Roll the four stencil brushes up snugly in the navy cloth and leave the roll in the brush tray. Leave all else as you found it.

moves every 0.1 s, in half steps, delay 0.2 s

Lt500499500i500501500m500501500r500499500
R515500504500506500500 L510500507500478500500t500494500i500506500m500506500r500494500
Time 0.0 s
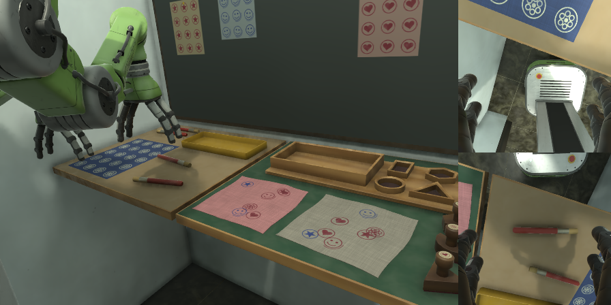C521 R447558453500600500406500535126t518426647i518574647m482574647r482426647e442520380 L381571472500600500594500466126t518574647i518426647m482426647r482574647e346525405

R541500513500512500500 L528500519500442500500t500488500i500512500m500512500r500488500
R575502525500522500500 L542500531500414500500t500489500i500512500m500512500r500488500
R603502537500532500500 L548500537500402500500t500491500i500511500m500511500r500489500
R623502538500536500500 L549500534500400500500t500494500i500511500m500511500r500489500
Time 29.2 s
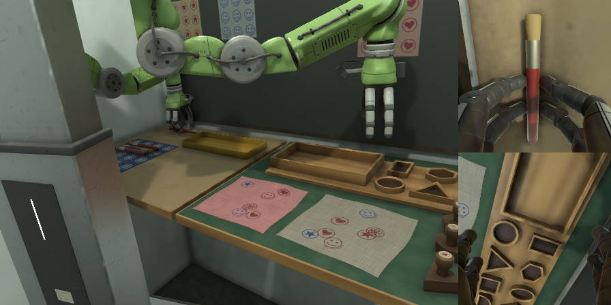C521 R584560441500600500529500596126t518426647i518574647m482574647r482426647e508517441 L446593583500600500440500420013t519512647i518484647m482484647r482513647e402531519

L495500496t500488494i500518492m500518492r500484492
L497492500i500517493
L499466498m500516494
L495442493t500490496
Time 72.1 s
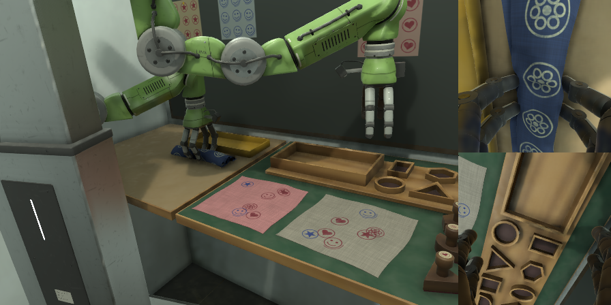C521 R583560441500600500529500596126t518426647i518574647m482574647r482426647e509518441 L472593506500600500438500422043t519534646i518475647m482476647r482535646e400545484

hold
Lt500492499i500512497m500512497r500488498
Lt500492499i500512497m500512497r500488498
hold
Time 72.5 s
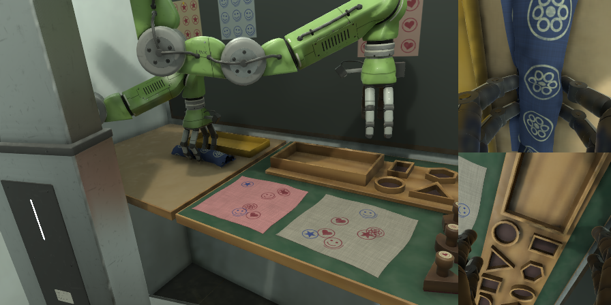C521 R583560441500600500529500596126t518426647i518574647m482574647r482426647e509518441 L472593506500600500438500422041t519533646i518477646m482476646r482534646e400545484

hold
hold
L496500498
hold
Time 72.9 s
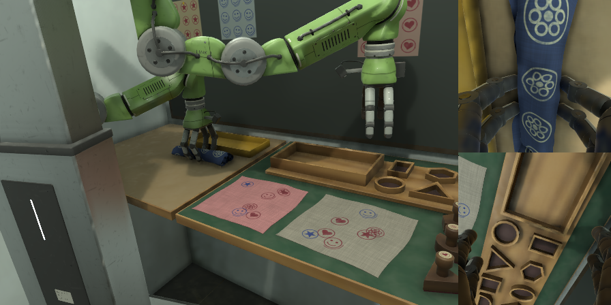C521 R583560441500600500529500596126t518426647i518574647m482574647r482426647e509518441 L472593506500600500438500422041t519533647i518476647m482476647r482534646e400545483

L498500497
hold
hold
hold
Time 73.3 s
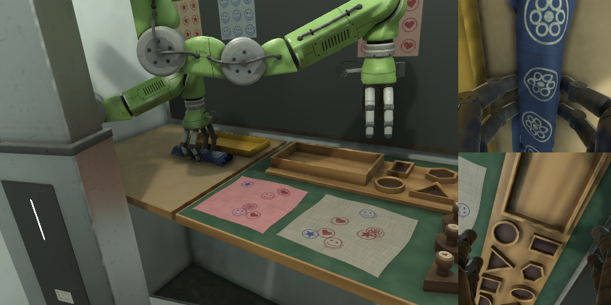C521 R583560441500600500529500596126t518426647i518574647m482574647r482426647e509518441 L472593506500600500438500422041t519534647i518476647m482475647r482534646e399545483

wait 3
L496500498
Lt500488497i500517494m500518494r500482496
L495500496t500486497i500519494m500521493r500480496
hold
L495498496i500520494
L495498496r500480496
hold
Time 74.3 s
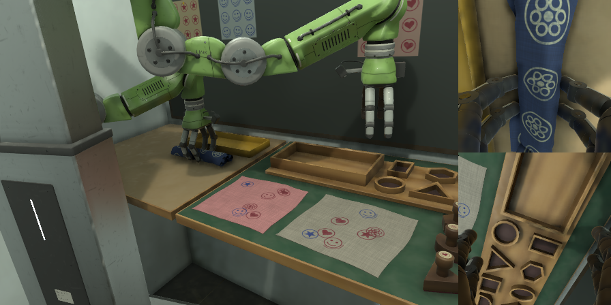C521 R583560441500600500529500596126t518426647i518574647m482574647r482426647e509518441 L472593505500600500438500422041t519533647i518477646m482475647r482534646e399545483

hold
L499500498
hold
hold
L497496500
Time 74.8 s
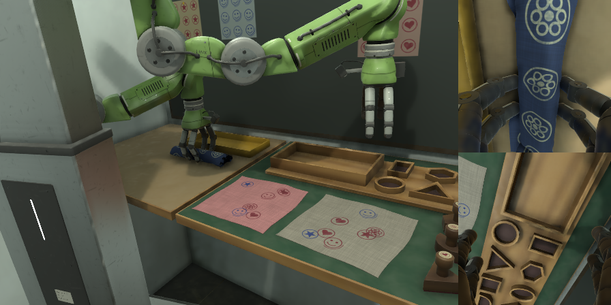C521 R583560441500600500529500596126t518426647i518574647m482574647r482426647e509518441 L471593505500600500438500422040t519533647i518477647m482476647r482534646e399545483

L497492500
L499486498
L499482498
L500476500
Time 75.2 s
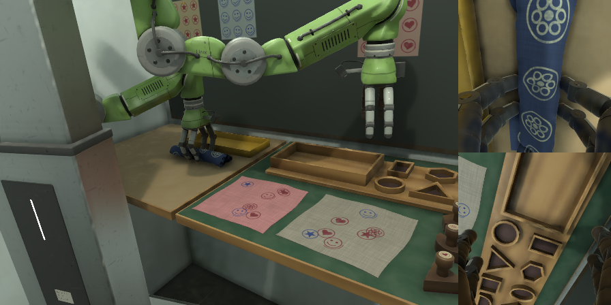C521 R583560441500600500529500596126t518426647i518574647m482574647r482426647e509518441 L471592505500600500438500422040t519533647i518477647m482476647r482534646e399545483

L500472500
L498470501
L498470501
L500470503
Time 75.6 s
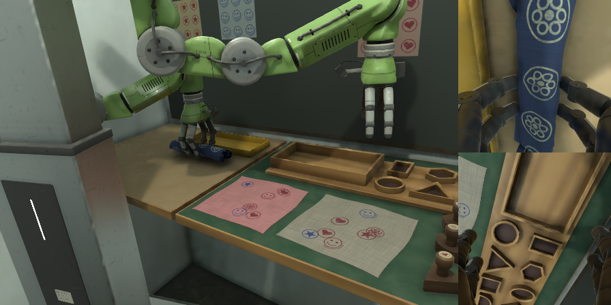C521 R583560441500600500529500596126t518426647i518574647m482574647r482426647e509518441 L472587505500600500438500422040t519533647i518477647m482476647r482534646e400544483

L501474502
L501480502
L498486501
L498492501
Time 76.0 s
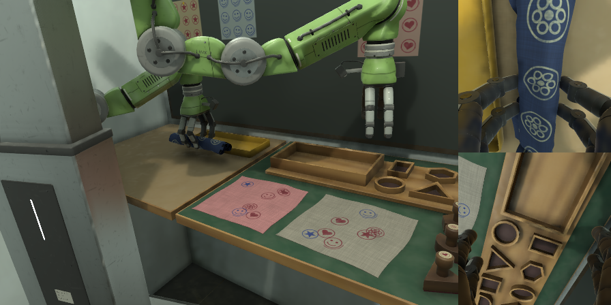C521 R583560441500600500529500596126t518426647i518574647m482574647r482426647e509518441 L472582505500600500438500422040t519533647i518477647m482476647r482533646e401543484

hold
hold
L508506511500502500500
L520512525
